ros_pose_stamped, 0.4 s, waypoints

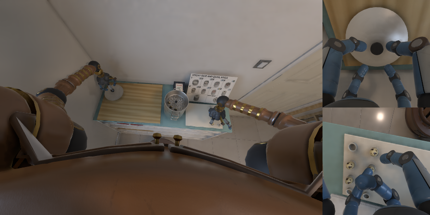R 425 -442 96, -18 -17 -97, 55 80 -24, 96, tips 0 -141 158, 25 0 179, 0 -26 113, -25 0 179. L 668 586 123, 0 0 -100, -70 -71 0, 64, tips 0 42 179, 41 0 179, 0 -41 179, -41 0 179. Base. Camera 95 6 1050, 39 4 -92, 10 -100 0
right_pose: {position: {x: 0.4249, y: -0.4421, z: 0.0956}, orientation: {x: -0.297, y: -0.947, z: 0.109, w: 0.061}}
right_gripper: {position: 0.0958}
right_thumb: {thumb_x: 0.0000, thumb_y: -0.1413, thumb_z: 0.1582}
right_index: {index_x: 0.0248, index_y: -0.0001, index_z: 0.1792}
right_middle: {middle_x: 0.0000, middle_y: -0.0259, middle_z: 0.1131}
right_ring: {ring_x: -0.0249, ring_y: -0.0004, ring_z: 0.1787}
left_pose: {position: {x: 0.6677, y: 0.5856, z: 0.1234}, orientation: {x: 0.925, y: -0.381, z: 0.000, w: 0.001}}
left_gripper: {position: 0.0637}
left_thumb: {thumb_x: 0.0000, thumb_y: 0.0419, thumb_z: 0.1791}
left_index: {index_x: 0.0412, index_y: 0.0001, index_z: 0.1790}
left_middle: {middle_x: -0.0002, middle_y: -0.0414, middle_z: 0.1792}
left_ring: {ring_x: -0.0415, ring_y: 0.0000, ring_z: 0.1788}
base: {forward: 0.0000, left: 0.0000, turn_left: 0.000}

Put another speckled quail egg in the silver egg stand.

right_pose: {position: {x: 0.4157, y: -0.4551, z: 0.0599}, orientation: {x: -0.298, y: -0.946, z: 0.109, w: 0.061}}
right_gripper: {position: 0.0953}
right_thumb: {thumb_x: 0.0000, thumb_y: -0.1415, thumb_z: 0.1579}
right_index: {index_x: 0.0248, index_y: -0.0001, index_z: 0.1793}
right_middle: {middle_x: 0.0000, middle_y: -0.0258, middle_z: 0.1130}
right_ring: {ring_x: -0.0247, ring_y: -0.0003, ring_z: 0.1786}
left_pose: {position: {x: 0.6679, y: 0.5856, z: 0.1233}, orientation: {x: 0.925, y: -0.381, z: 0.000, w: 0.002}}
left_gripper: {position: 0.0638}
left_thumb: {thumb_x: 0.0000, thumb_y: 0.0420, thumb_z: 0.1791}
left_index: {index_x: 0.0419, index_y: 0.0001, index_z: 0.1794}
left_middle: {middle_x: -0.0002, middle_y: -0.0415, middle_z: 0.1792}
left_ring: {ring_x: -0.0417, ring_y: 0.0000, ring_z: 0.1794}
base: {forward: 0.0000, left: -0.0001, turn_left: 0.000}
